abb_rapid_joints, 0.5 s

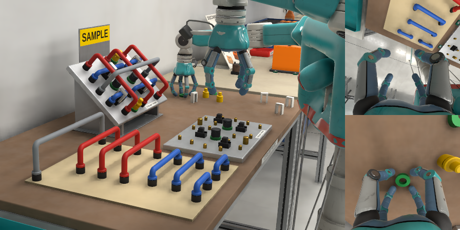R joints 44 74 -43 54 85 -83 -117, 455 -649 8, 0 0 -100, -24 97 0, 46, tips 0 -30 123, 29 0 123, 0 29 123, -30 0 123. L joints 98 80 -73 113 -67 96 10, 398 299 253, 0 -1 -100, 71 -71 0, 70, tips 0 42 123, 41 0 123, 0 -42 123, -41 0 123. Torso joints 437. Base. Camera 520 1317 477, -1 -96 -27, -100 0 3
T_ROB_R: MoveAbsJ [43.8,74.2,-43.2,54.2,85.2,-83.2,-116.8], vmax, fine, tool0;
T_ROB_R: g_MoveTo 45.9;
T_ROB_R: Set_thumb [0.0,-29.9,123.4];
T_ROB_R: Set_index [29.4,0.0,123.1];
T_ROB_R: Set_middle [0.0,29.4,122.9];
T_ROB_R: Set_ring [-29.7,0.0,122.9];
T_ROB_L: MoveAbsJ [98.4,80.0,-72.9,112.6,-67.0,95.9,10.1], vmax, fine, tool0;
T_ROB_L: g_MoveTo 69.9;
T_ROB_L: Set_thumb [0.0,41.8,123.2];
T_ROB_L: Set_index [41.5,0.0,123.2];
T_ROB_L: Set_middle [0.0,-41.5,123.2];
T_ROB_L: Set_ring [-41.5,0.0,123.2];
Set_torso [436.7];
Set_base [0.0,0.0,0.0];

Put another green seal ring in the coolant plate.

T_ROB_R: MoveAbsJ [43.7,74.0,-43.2,53.9,85.1,-83.1,-117.0], vmax, fine, tool0;
T_ROB_R: g_MoveTo 23.5;
T_ROB_R: Set_thumb [0.0,-16.9,123.4];
T_ROB_R: Set_index [17.2,0.0,123.1];
T_ROB_R: Set_middle [0.0,18.2,122.9];
T_ROB_R: Set_ring [-18.5,0.0,122.9];
T_ROB_L: g_MoveTo 69.8;
T_ROB_L: Set_thumb [0.0,41.3,123.5];
T_ROB_L: Set_index [42.1,0.0,122.8];
T_ROB_L: Set_middle [0.0,-42.1,122.8];
T_ROB_L: Set_ring [-42.1,0.0,122.8];
Set_base [-0.1,0.0,0.0];
